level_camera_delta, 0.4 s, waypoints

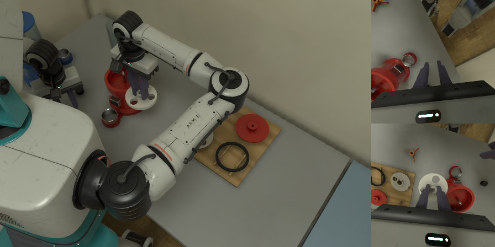R -143 821 668, 0 100 0, -85 1 53, 24. L -370 881 636, 0 100 0, -87 0 -49, 28. Base. Camera 996, 0 83 56, 100 0 0

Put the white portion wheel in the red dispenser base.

R436470600501538500476 L570480418500500500500 B500500500
